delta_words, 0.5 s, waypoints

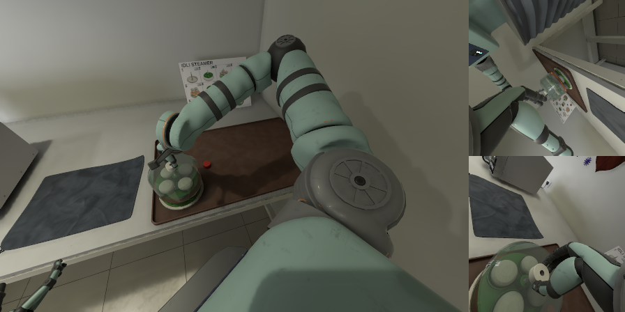R -203 391 328, -1 100 -3, -72 1 69, 26, tips 13 21 104, 18 60 106, 4 58 104. L -420 411 36, -34 21 91, -94 0 -35, 81, tips 13 10 103, 18 -89 104, 3 -90 105. Base. Head -44 47. Camera 1551, 0 73 68, 100 -1 0

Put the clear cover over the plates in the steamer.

R down 11 near 1 close 15t502520494i500484496m500496499 L right 0t500500500i500500500m500500500 B500500501
